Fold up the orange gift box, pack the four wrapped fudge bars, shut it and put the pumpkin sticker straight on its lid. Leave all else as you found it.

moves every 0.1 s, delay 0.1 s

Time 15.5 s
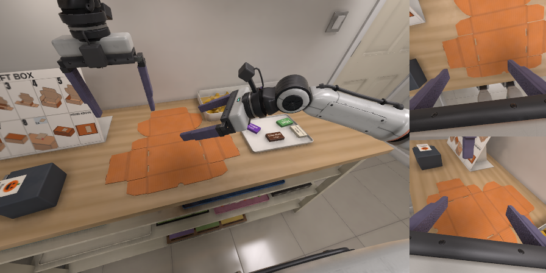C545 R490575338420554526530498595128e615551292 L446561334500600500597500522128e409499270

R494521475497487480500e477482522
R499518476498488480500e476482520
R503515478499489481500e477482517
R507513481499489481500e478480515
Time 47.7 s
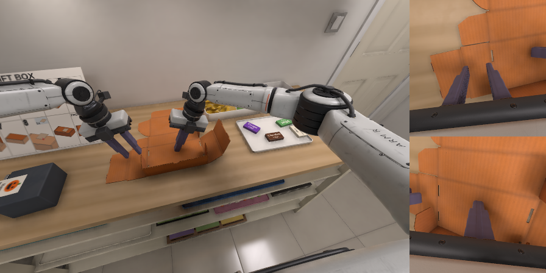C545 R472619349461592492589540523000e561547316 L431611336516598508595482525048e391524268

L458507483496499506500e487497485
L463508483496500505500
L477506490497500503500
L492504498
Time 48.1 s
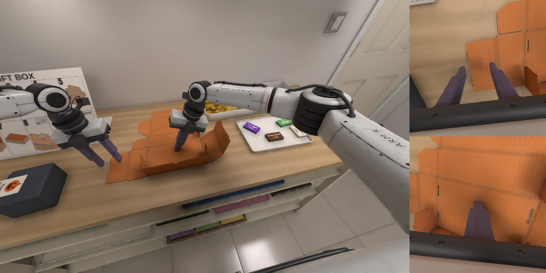C545 R472619349461592492589540523000e561547316 L414613328508600503596491526052e384523260

hold
hold
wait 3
L499503502
hold
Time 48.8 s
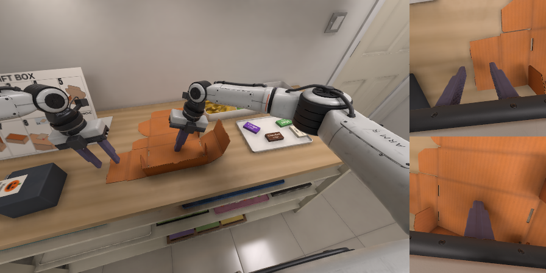C545 R472619349461592492589540523000e561547316 L413613328508600502596492526052e384523260

hold
hold
L505510503
L510518505
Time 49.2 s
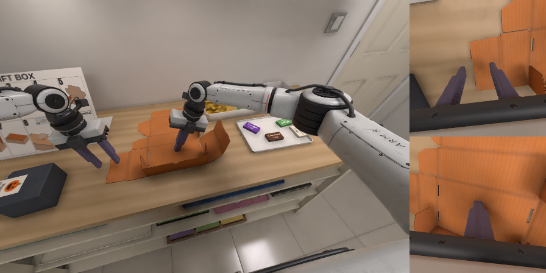C545 R472619349461592492589540523000e561547316 L413614328508600503596492526052e384523260

L508517505
L504511504
L505506504
L509506504
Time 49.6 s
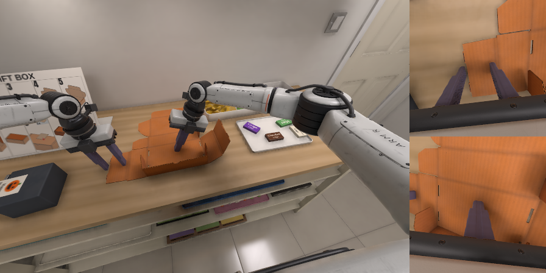C545 R472619349461592492589540523000e561547316 L416619329507600502596492526053e386526263

L509505504
L508503504500501498500
L506499504
L507494504
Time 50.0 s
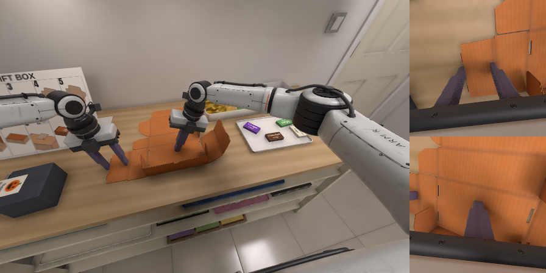C545 R472619349461592492589540523000e561547316 L418619330505600501596494526054e387526265

L509489505
L511486505e502491500
L513488506500500499507
L512493506
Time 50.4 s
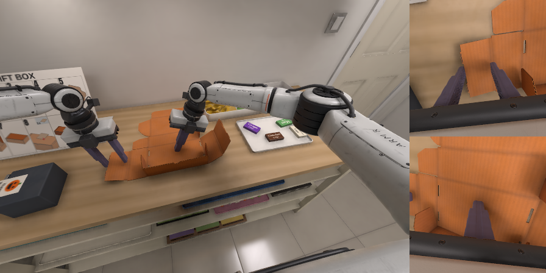C545 R472619349461592492589540523000e561547316 L419613330505600501596495526055e388523264

L501503502
L490512499502501495500
L490519499501501495500
L497521501
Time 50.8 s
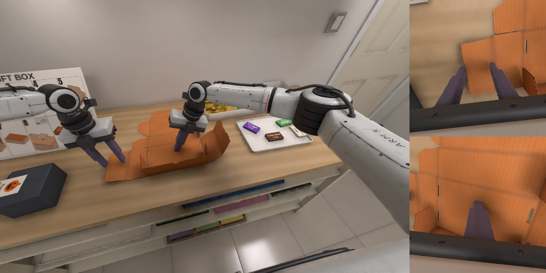C545 R472619349461592492589540523000e561547316 L417615329507600502596493525052e386523263

L505514504
L509504505
L509499505
L508492504
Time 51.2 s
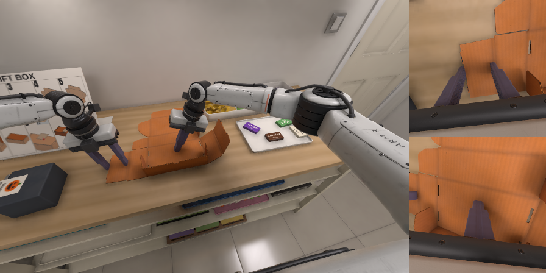C545 R472619349461592492589540523000e561547316 L418619330506600502596494526055e387526264

L511484505501500497500e500490497
L514481505e501489498
L518483506501500498506e505490503
L520488507500500500500
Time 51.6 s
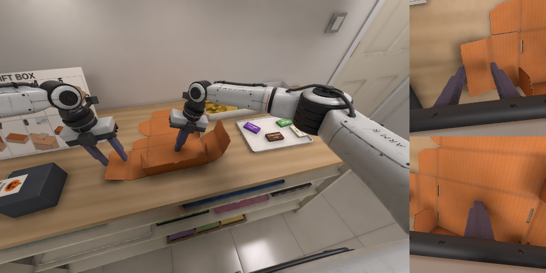C545 R472619349461592492589540523000e561547316 L420611330506600502596494526056e388523264

L521495507499501503500
L520502507498501505490
L511504505498500503460
L504504503500500500460
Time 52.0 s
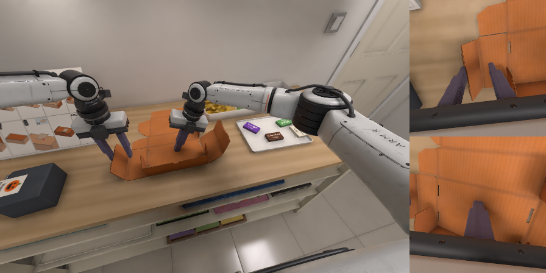C545 R472619349460592492589540523000e561547316 L426608332497600499597503525038e394519269

L500503501500500499473
L500502502
L500502502
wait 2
L502494502498500504500
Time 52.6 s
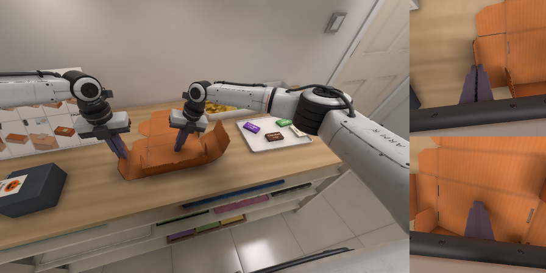C545 R472619349461592492589540523000e561547316 L426608332498600500597502525002e395519270

L505486503497500508500
L507482504498500507500
L509480504499500503500
L512480505
